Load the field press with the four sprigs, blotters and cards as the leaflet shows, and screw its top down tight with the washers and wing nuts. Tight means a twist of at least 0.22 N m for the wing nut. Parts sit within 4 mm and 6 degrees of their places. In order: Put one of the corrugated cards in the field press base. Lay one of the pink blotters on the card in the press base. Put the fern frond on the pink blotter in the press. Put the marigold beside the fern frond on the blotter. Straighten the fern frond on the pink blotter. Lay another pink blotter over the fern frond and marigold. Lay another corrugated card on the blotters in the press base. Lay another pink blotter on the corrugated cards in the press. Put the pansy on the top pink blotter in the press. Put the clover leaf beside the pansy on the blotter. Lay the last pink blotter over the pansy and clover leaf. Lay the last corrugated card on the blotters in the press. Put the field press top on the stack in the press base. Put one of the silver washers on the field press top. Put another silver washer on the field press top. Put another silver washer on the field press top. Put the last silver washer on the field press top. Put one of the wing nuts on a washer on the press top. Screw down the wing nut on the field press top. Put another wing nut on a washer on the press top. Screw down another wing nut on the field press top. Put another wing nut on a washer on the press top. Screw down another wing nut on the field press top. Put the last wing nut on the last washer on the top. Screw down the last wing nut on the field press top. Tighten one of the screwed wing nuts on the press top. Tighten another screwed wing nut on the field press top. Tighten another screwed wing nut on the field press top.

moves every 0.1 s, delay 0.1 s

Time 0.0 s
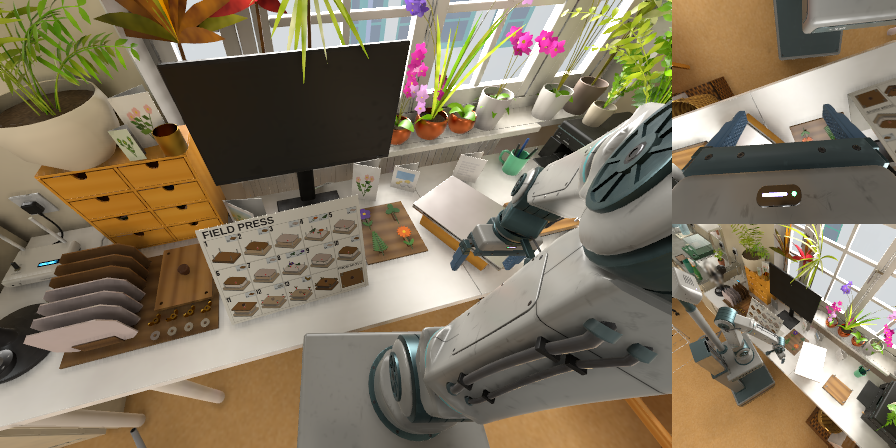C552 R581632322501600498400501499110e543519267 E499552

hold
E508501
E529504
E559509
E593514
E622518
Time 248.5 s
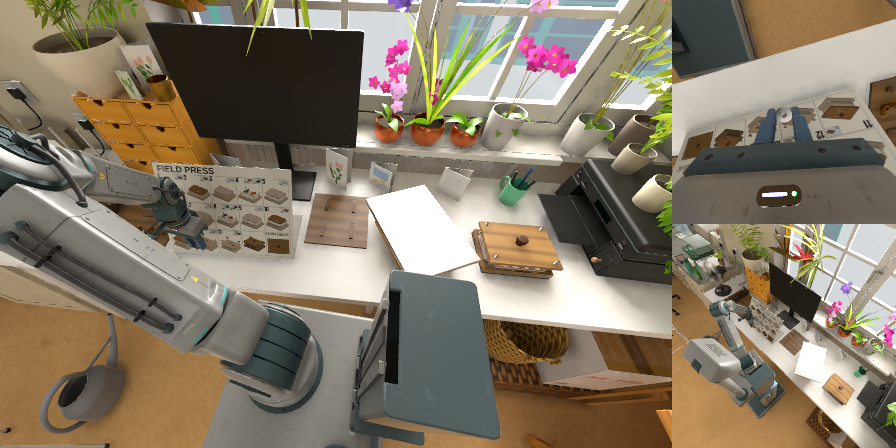C553 R402668357500600498404500527022e415542302 E420553

R573495500500498500500
R573495501
R572493502500499499500
R572492500500499499500
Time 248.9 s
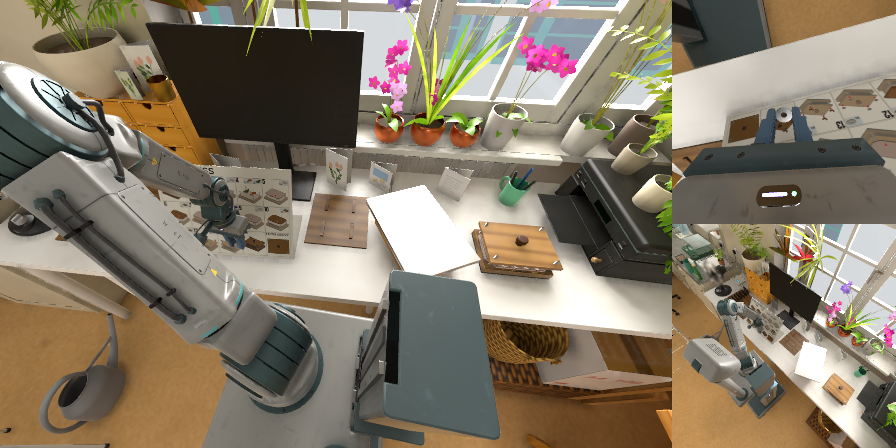C553 R429667356500600499403500525022e427536307 E420553

R571492497500498499500
R570493496
R570494497500499499500
R570495499499499500500
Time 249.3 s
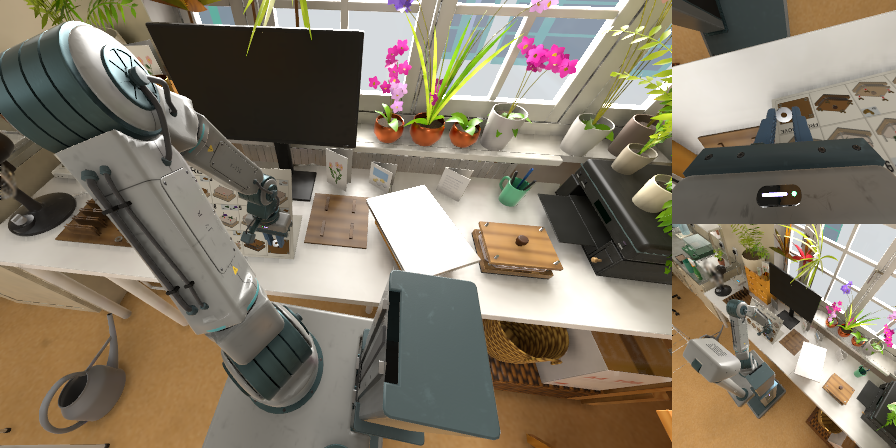C553 R462663356500600499403500523022e447530314 E420553

R570495499499499500500
R571494500500499499500
R571494500500498499500
R571495500e531506516
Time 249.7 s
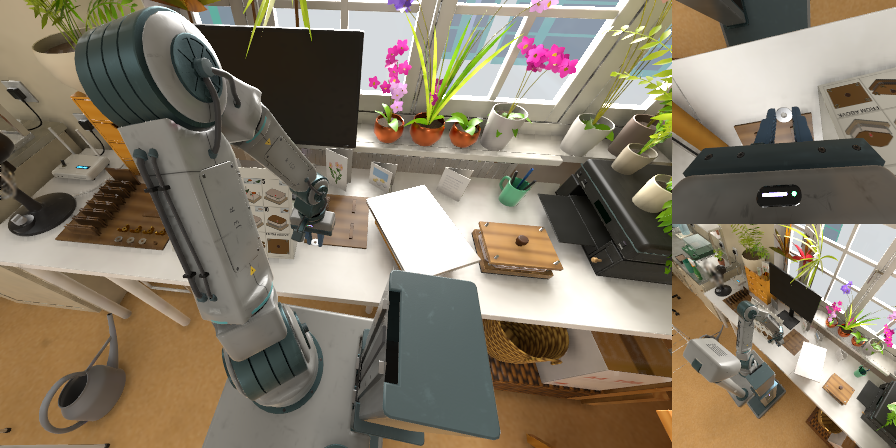C553 R488661355500600498402500522022e459530318 E420553

R572496499500499500500e531508517
R572495497500499499500e534509516
R572495496500499499500e536509515
R571494497500499499500e536511515
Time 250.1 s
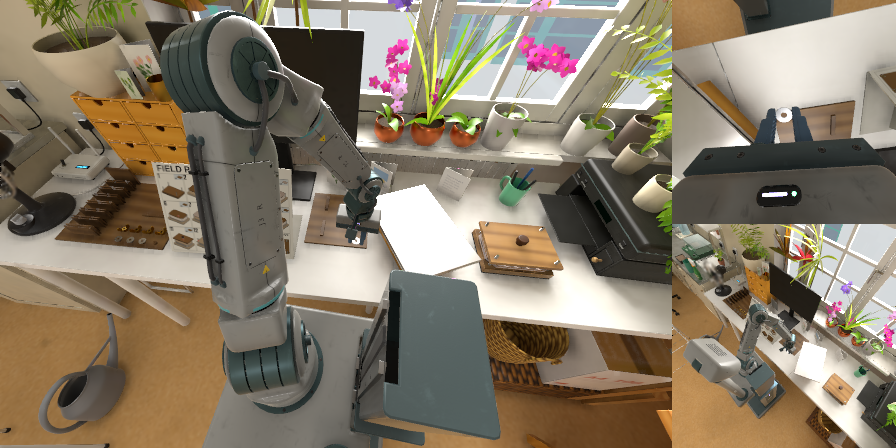C553 R518659355500600498402500520022e473532325 E420553

R570493498500498500500e536513514
R568493499e536515513
R567494499e537517512
R568494499501499499500e539519511
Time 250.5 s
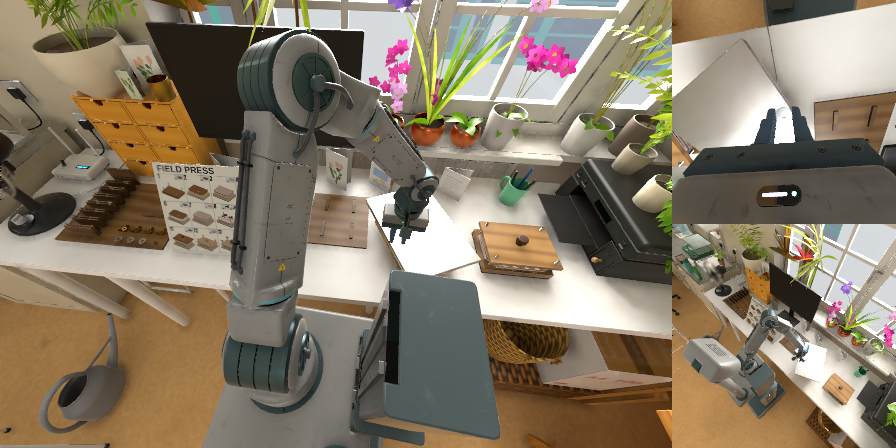C553 R547656354500600498402500517022e488538331 E420553

R570493499
R572493499500498499500
R572494499
R572498498
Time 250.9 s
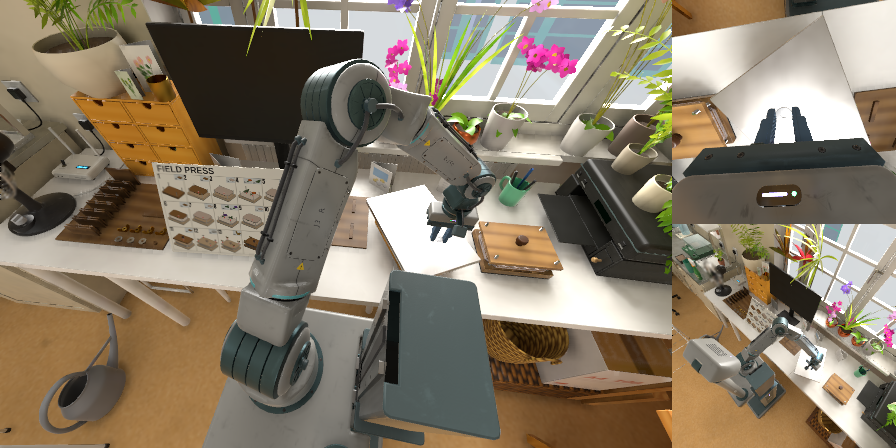C553 R576653354500600498401501516022e505547335 E420553

R572504497501499500500
R569515496501498500500
R564525497501498499500
R552531497501498499500
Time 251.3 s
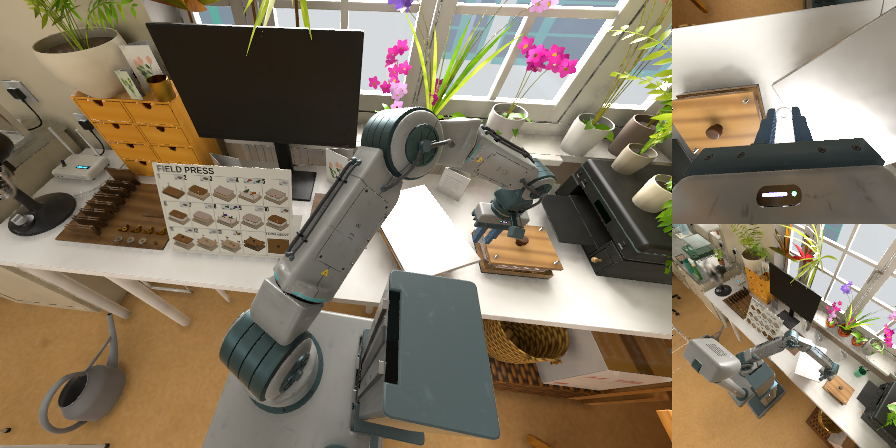C553 R605655352500600498401500513022e527563335 E420553

R539531498
R522526499
R508520501500500499500
R500511502
